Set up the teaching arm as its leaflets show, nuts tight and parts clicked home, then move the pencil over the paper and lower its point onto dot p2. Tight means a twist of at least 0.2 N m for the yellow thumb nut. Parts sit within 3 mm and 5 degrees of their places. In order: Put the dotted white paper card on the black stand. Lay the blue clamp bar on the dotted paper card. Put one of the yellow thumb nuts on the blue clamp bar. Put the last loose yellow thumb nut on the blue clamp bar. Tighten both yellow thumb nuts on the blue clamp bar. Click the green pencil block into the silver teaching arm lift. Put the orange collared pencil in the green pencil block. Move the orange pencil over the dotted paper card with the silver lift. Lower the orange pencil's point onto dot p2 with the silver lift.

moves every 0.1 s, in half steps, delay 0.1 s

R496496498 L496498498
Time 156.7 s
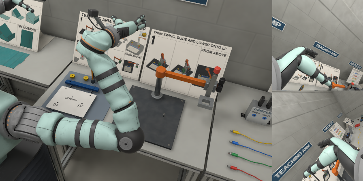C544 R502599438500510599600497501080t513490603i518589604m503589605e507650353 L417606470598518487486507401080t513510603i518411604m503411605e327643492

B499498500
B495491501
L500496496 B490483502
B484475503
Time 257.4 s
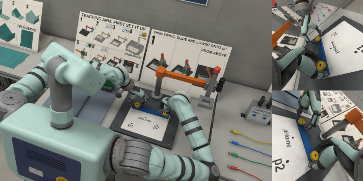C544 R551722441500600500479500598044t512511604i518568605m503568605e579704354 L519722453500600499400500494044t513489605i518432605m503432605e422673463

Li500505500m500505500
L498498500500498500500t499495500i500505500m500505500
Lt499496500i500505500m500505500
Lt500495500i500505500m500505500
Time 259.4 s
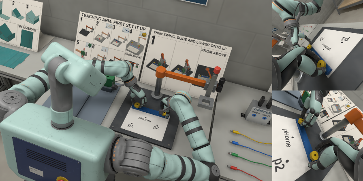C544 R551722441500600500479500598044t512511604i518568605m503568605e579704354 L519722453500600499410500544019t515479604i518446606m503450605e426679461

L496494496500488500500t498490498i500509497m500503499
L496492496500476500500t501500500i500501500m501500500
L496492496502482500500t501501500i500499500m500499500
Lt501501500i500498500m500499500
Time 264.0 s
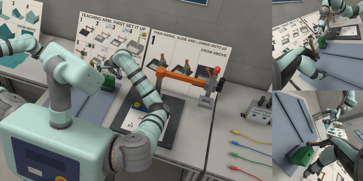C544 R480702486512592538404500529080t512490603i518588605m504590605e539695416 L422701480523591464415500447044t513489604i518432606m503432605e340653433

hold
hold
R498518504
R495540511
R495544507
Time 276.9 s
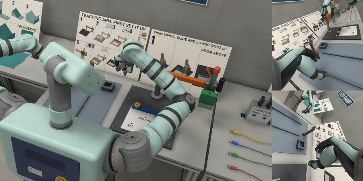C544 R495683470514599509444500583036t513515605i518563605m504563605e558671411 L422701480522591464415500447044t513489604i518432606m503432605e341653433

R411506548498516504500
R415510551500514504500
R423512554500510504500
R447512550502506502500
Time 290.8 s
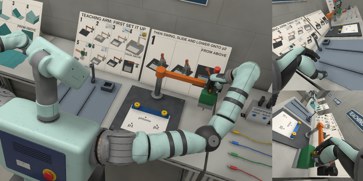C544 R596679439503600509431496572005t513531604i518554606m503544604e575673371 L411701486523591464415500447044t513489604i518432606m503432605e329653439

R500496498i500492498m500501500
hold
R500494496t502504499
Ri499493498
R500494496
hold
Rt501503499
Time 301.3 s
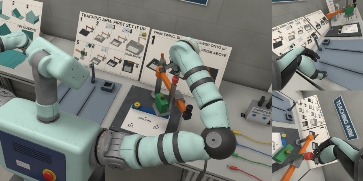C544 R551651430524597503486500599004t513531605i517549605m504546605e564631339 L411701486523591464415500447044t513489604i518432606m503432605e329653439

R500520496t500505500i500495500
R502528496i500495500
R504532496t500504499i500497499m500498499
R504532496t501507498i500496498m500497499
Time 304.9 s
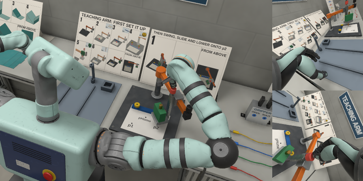C544 R551666430524597503486500599000t512538604i518544605m504541605e571644340 L411701486523591464415500447044t513489604i518432606m503432605e329653439

R453450489504500481500t501500500m500502500
R436452487503500475500t500490500i500506500m500509500
R430460487503500475500t500495500i499501500m500503500
R443470490504500479500t500490500i500506500m500508500
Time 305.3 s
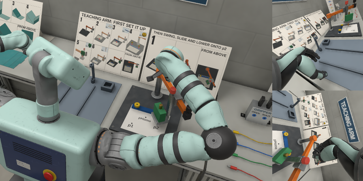C544 R543657429536593505486500599000t513536604i518546605m504544605e562627338 L411701486523591464415500447044t513489604i518432606m503432605e329653439

R461478492502498486500t500488500i500510500m500510500
R483488496501498494500t500484500i500515500m500514500
R498496496t500482500i500518500m500515500
Rt500481500i500519500m500517500
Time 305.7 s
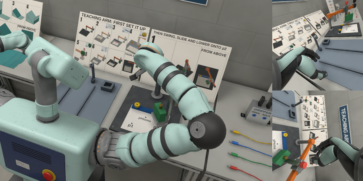C544 R534652428547588506486500599020t513523604i518556605m504556605e553617337 L410701486523591464415500447044t513489604i518432606m503432605e329653439

Rt500481500i500519500m500519500
Rt500482501i500518500m500521500
Rt500483499i500513500m500519500
Ri500508499
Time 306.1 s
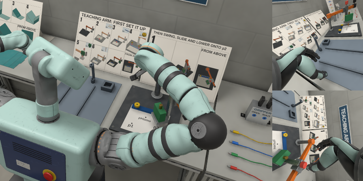C544 R534652428547588507486500599065t513501605i518579606m504577605e553617337 L411701486523591464415500447044t513489604i518432606m503432605e329653439

R500498498i500505499
hold
hold
hold
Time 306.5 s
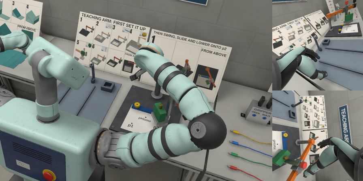C544 R534652428547588507486500599080t513490603i518589604m503590605e553617337 L411701486523591464415500447044t513489604i518432606m503432605e329653439

hold
hold
R502496496
hold
R502498496
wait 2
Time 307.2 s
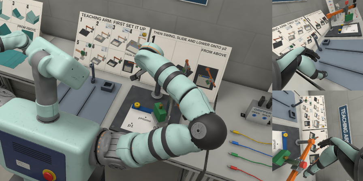C544 R534652428547588507486500599080t513490603i518589604m503590605e553617337 L411701486523591464415500447044t513489604i518432606m503432605e329653439

hold
hold
hold
hold
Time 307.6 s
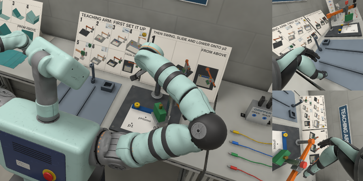C544 R534652428547588507486500599080t513490603i518589604m503590605e553617337 L411701486523591464415500447044t513489604i518432606m503432605e329653439

hold
hold
hold
hold
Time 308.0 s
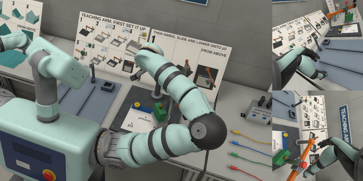C544 R534652428547588507486500599080t513490603i518589604m503590605e553617337 L411701486523591464415500447044t513489604i518432606m503432605e329653439

done
